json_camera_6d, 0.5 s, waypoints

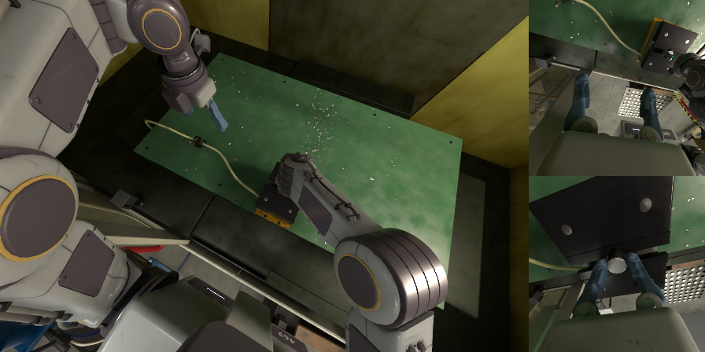R 73 42 596, 0 36 93, 89 42 -16, 25. L -126 -124 372, 0 36 93, 89 42 -16, 72. Base. Camera 718, 0 -36 -93
{"right": {"position": [0.073, 0.042, 0.596], "rotation": [0.450, -0.831, 0.327, 0.893, 0.421, -0.161], "gripper": 0.025}, "left": {"position": [-0.126, -0.124, 0.372], "rotation": [0.450, -0.832, 0.324, 0.893, 0.419, -0.163], "gripper": 0.072}, "base": [0.000, 0.000, 0.000]}

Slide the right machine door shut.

{"right": {"position": [0.073, 0.043, 0.596], "rotation": [0.450, -0.831, 0.326, 0.893, 0.420, -0.162], "gripper": 0.044}, "left": {"position": [-0.126, -0.124, 0.372], "rotation": [0.450, -0.832, 0.324, 0.893, 0.419, -0.163], "gripper": 0.072}, "base": [0.000, 0.000, 0.000]}
